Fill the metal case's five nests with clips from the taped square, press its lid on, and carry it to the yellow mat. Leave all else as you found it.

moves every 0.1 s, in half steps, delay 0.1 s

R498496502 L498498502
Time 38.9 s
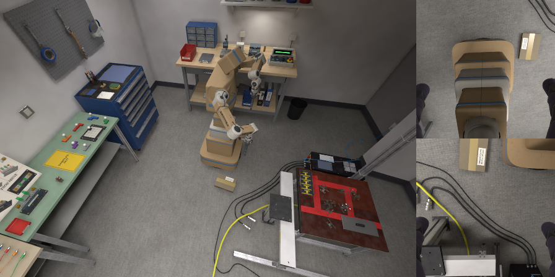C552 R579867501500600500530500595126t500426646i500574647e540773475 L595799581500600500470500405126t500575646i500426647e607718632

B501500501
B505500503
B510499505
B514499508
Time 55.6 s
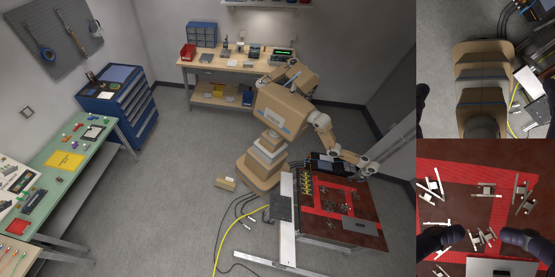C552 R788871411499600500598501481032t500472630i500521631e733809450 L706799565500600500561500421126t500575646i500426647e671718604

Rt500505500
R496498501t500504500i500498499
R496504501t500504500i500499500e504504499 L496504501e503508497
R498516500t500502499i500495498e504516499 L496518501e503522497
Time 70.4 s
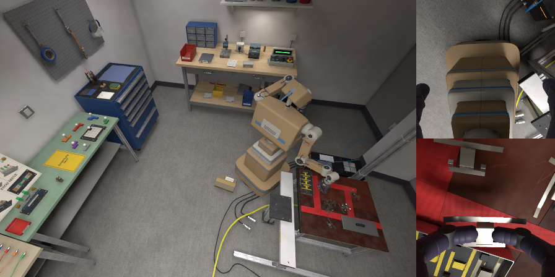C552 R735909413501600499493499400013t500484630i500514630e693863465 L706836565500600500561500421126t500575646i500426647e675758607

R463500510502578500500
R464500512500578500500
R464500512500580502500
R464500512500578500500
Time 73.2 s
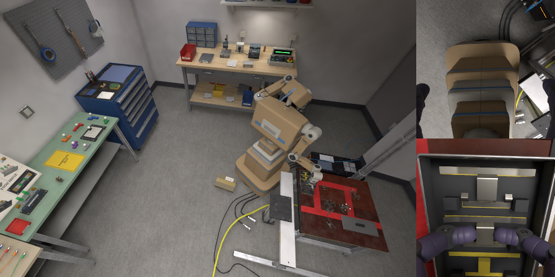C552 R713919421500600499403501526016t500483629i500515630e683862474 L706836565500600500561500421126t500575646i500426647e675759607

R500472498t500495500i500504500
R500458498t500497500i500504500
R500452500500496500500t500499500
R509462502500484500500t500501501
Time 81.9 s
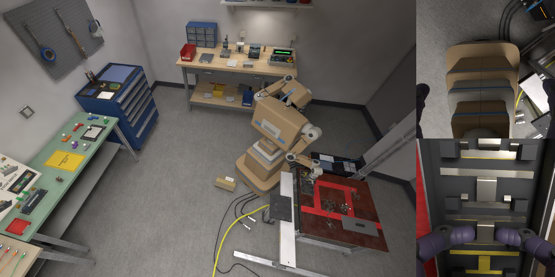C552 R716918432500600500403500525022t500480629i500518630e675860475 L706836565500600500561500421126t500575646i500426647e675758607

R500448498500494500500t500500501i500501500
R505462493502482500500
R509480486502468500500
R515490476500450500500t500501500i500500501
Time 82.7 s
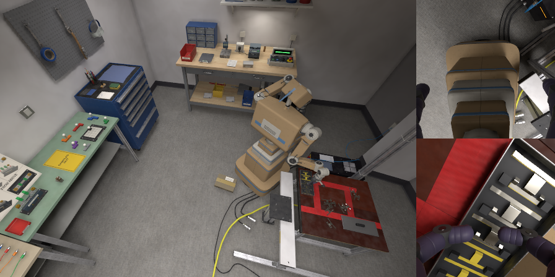C552 R722909424499600501406499466024t500479630i500520631e676859465 L706836565500600500561500421126t500575646i500426647e675758607

R525496462500420498500
R525496464500420498500
R525496464500420500500
R525496464498420500500
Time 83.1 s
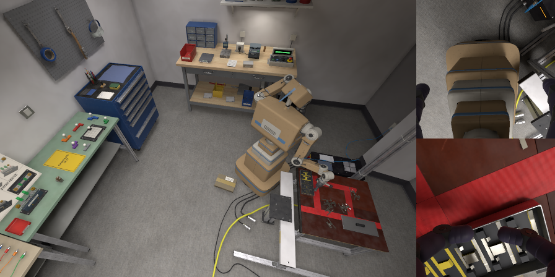C552 R728909416499600501443501418024t500479630i500520631e685861462 L706836565500600500561500421126t500575646i500426647e675758607

R527496462498418498500
R525496462500420498500
R525496464500422500500
R527496462500418500500
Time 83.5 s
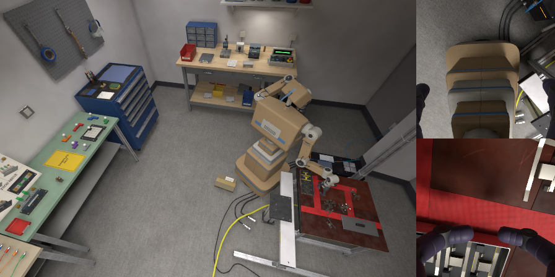C552 R734909406499600501508501400024t500479630i500520631e697861458 L706836565500600500561500421126t500575646i500426647e675758607

R527496462500418498500
R525496462498418498500
R525496464498422498500
R527496464500420498500
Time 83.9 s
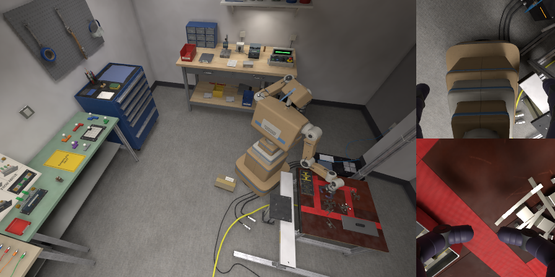C552 R740909398499600500564500423024t500479630i500520631e706859454 L706836565500600500561500421126t500575646i500426647e675758607

R525496464500420500500
R522496467500426498500
R519496472500438498500
R514494479498456498500
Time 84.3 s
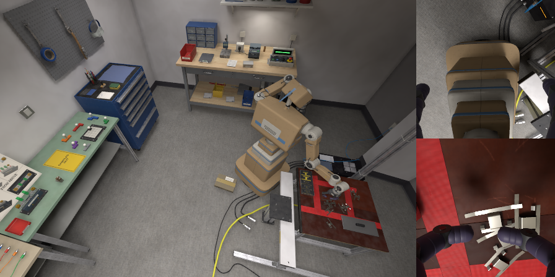C552 R746909391500600501595501468024t500479630i500520631e713856449 L706836565500600500561500421126t500575646i500426647e675758607

R507494486498472500500
R503496493500486500500
hold
hold
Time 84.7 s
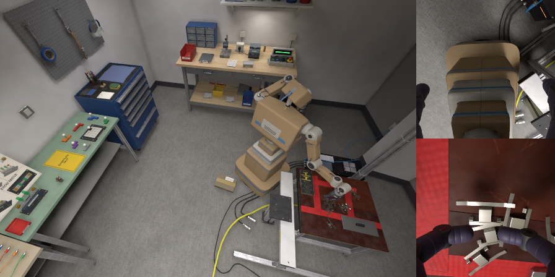C552 R747909389499600501598501481024t500479630i500520631e714855447 L706836565500600500561500421126t500575646i500426647e675758607

hold
R498510500500500498500
R496524501
R496534501
R496538501
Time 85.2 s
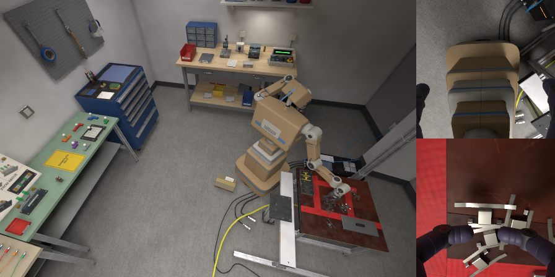C552 R747912389500600500598500481024t500479630i500520631e714855448 L706836565500600500561500421126t500575646i500426647e675758607

R498534502
R498524502
R498512500
hold
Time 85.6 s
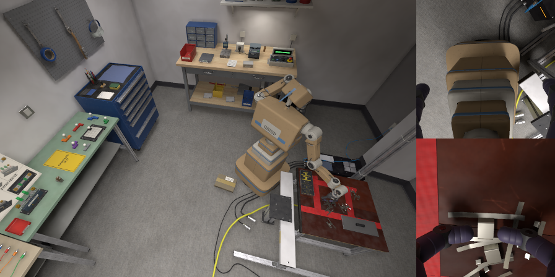C552 R747919389500600501598500481024t500479630i500520631e714855448 L706836565500600500561500421126t500575646i500426647e675758607

hold
Rt500505500i500495500
hold
Ri500495500
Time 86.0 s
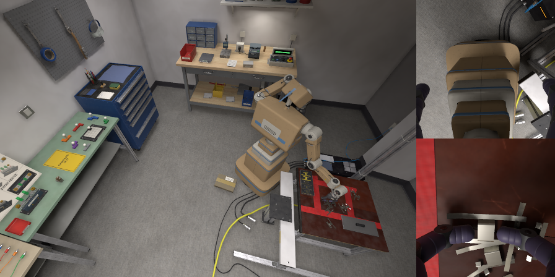C552 R747920389500600500598500481019t500482630i500518631e714855448 L706836565500600500561500421126t500575646i500426647e675758607

Rt500503500i500496500
Rt500500499i500497498
Rt500501498i500495497
hold
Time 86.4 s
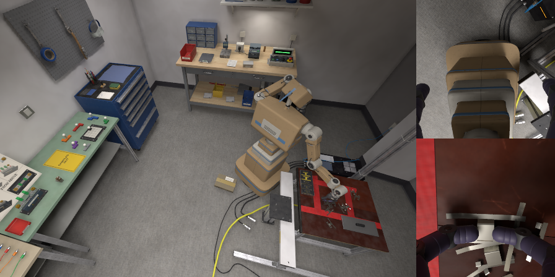C552 R747920389500600500598500481012t500485629i500513630e714855448 L706836565500600500561500421126t500575646i500426647e675758607

R491494506t500502499i500496499
R484492514
R481496516t500503500
R483502514t500502499
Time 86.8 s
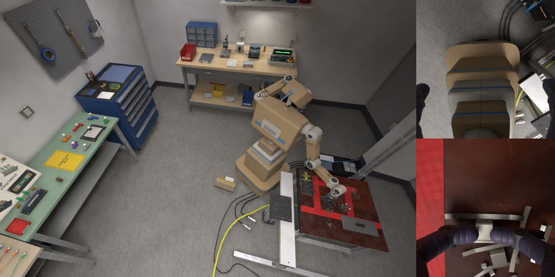C552 R745919391500600500598500481011t500485629i500512630e713856450 L706836565500600500561500421126t500575646i500426647e675758607

R488502509t500501500i500499500
Rt500498500i500501500
Rt500496500i500503500
Rt500494501i500505500
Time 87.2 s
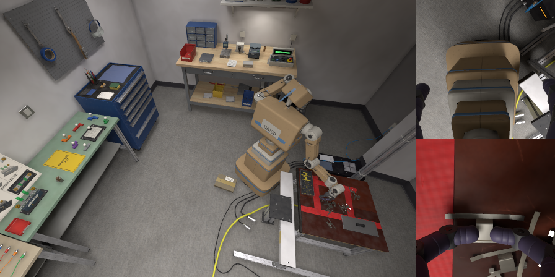C552 R743920392500600500598500481013t500484629i500513630e711857452 L706836565500600500561500421126t500575646i500426647e675758607

Rt500496500
Ri500505500
hold
hold
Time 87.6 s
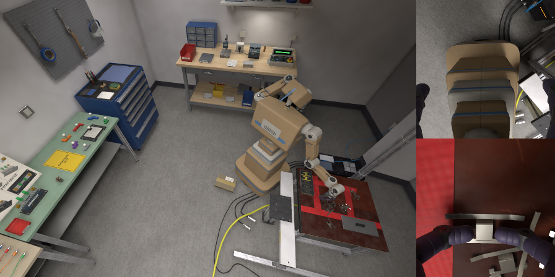C552 R743920392500600500598500481021t500480629i500518630e711857452 L706836565500600500561500421126t500575646i500426647e675758607

Rt500500501i500501501
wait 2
R496504501500498500500
R497510503t500506500i500495500
R497506503500498500500
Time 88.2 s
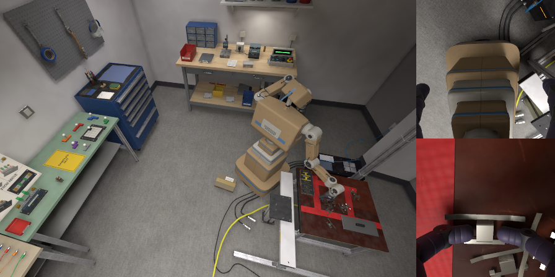C552 R743921392500600500598500482023t500480630i500519631e711857452 L706836565500600500561500421126t500575646i500426647e675758607

Ri500495500
R498500500t500498500i500499500
Rt500499499i500497498
Rt500502498i500494497
hold
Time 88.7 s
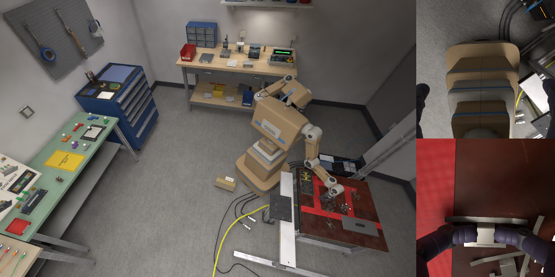C552 R743921392500600500598500483016t500483630i500516630e711858452 L706836565500600500561500421126t500575646i500426647e675758607

Rt500503499
Rt500503499
hold
Ri500495499
R498496500
R498486500
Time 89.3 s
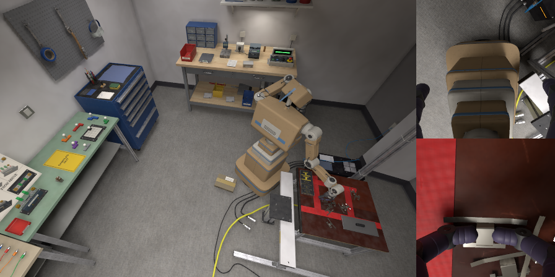C552 R743921392500600500598500483014t500484629i500514630e711858452 L706836565500600500561500421126t500575646i500426647e675758607

R498474500
R498456500t500504499i500494498
R498444500500502500500
R497448505500508500500
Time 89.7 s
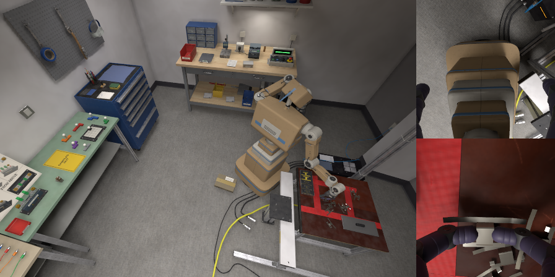C552 R742913392500600500598500482013t500484630i500514631e711858452 L706836565500600500561500421126t500575646i500426647e675758607

R494460511500518500500
R490476519500532500500
R487490525502546500500
R482498532502560500500
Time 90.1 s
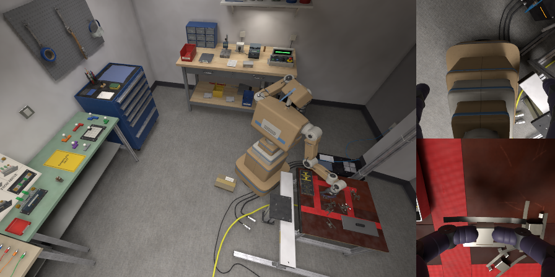C552 R741908396500600500591500459013t500484630i500514631e708859455 L706836565500600500561500421126t500575646i500426647e675758607

R480500539500570500500
R478500541500576500500
R479500543502576500500
R479500543502578500500
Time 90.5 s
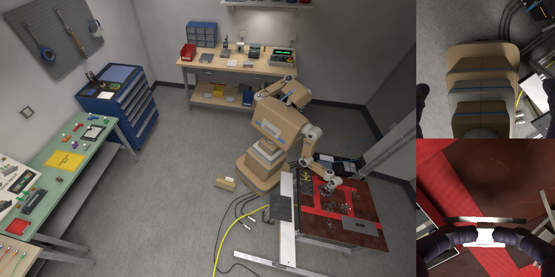C552 R737908404500600499562499422013t500484630i500514631e703861459 L706836565500600500561500421126t500575646i500426647e675758607

R477500544500580500500
R479500543500580500500
R479500543502580500500
R479500543502578498500
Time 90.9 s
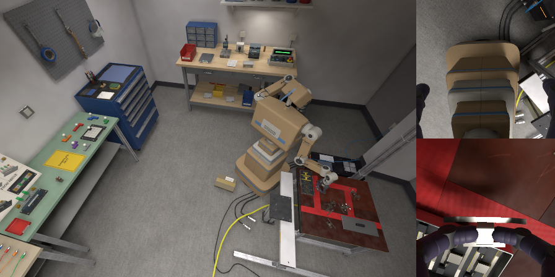C552 R733909414500600499507499400013t500484630i500514631e694862464 L706836565500600500561500421126t500575646i500426647e675758607

R477500544500578500500
R477500544502578500500
R479500543502580500500
R479500543500580500500
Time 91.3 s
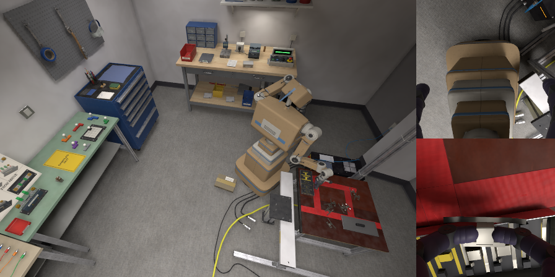C552 R728910424500600499443500418013t500484630i500514631e682862469 L706836565500600500561500421126t500575646i500426647e675758607

R477500544500580500500
R479500543502578498500i500493496e460490506
R479500543502578500500e462490506
R479500543502578500500e462486502
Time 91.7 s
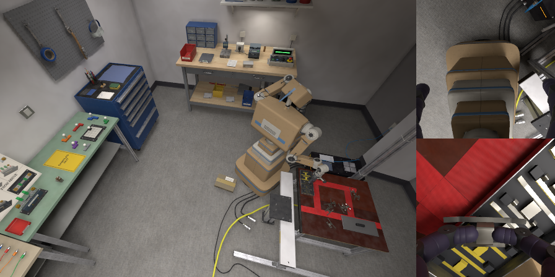C552 R723910434500600499406500465013t500484630i500514630e672859471 L706836565500600500561500421126t500575646i500426647e675759607

R482498541502574500500e462482484
R483498534502566500500e465480469
R483500528500552500500e473484467
R488500521500538500500e482488481
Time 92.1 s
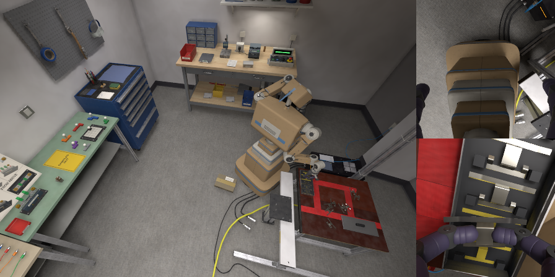C552 R720910441500600499400500509013t500484630i500514630e666856468 L706836565500600500561500421126t500575646i500426647e675758607

R493498514502524500500e493494495
R495496507502512500500
hold
R498498500
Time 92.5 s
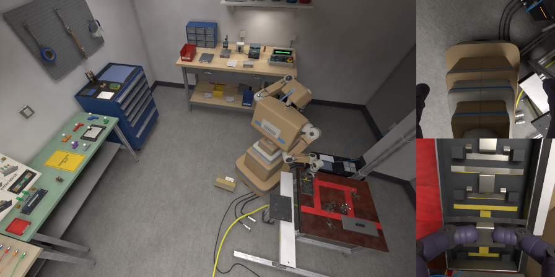C552 R719910444500600499403500524013t500484630i500514630e663854466 L706836565500600500561500421126t500575646i500426647e675758607

hold
hold
Re501498485
Re502496471
R498498502e502494471
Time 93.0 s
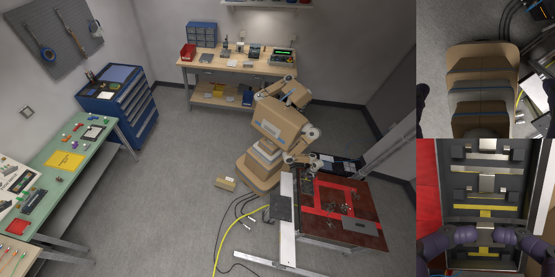C552 R719911444500600499403500524013t500484630i500514630e663854465 L706837565500600500561500421126t500575646i500426647e675758607

R503498514e499498488
R505498525e498498498
R509498541e495496495
R510500547e497496495
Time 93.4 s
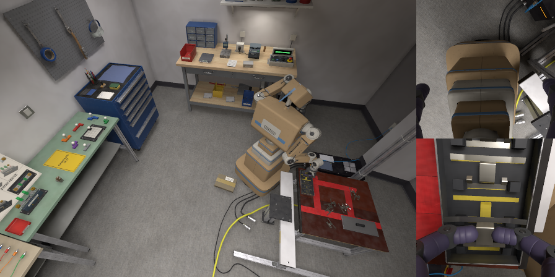C552 R720911448500600499403500524013t500484630i500514630e663853462 L706836565500600500561500421126t500575646i500426647e675759607

R508508537e501502504
R505518523e506508519
R501526512
R499528504e517516533
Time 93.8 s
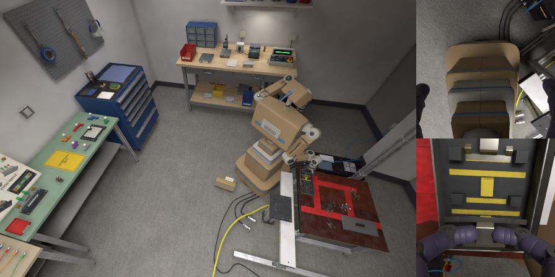C552 R722915455500600499403500524013t500484630i500514630e663854465 L706836565500600500561500421126t500575646i500426647e675758607

R498524500e519514523
R500518498t500503499i500496498
R500508498t500501500i500499500
Rt500499500i500501500
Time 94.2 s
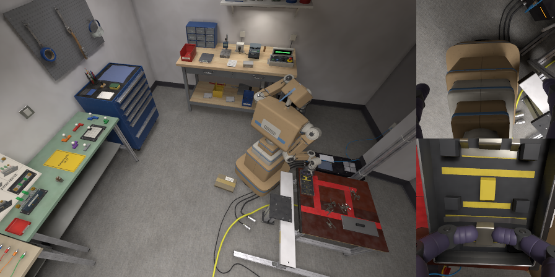C552 R722919455500600500403500524013t500484630i500514630e666856469 L706836565500600500561500421126t500575646i500426647e675758607

Rt500496500i500503500
Rt500497500
hold
hold
R500484500t500495501i500505501e493494479
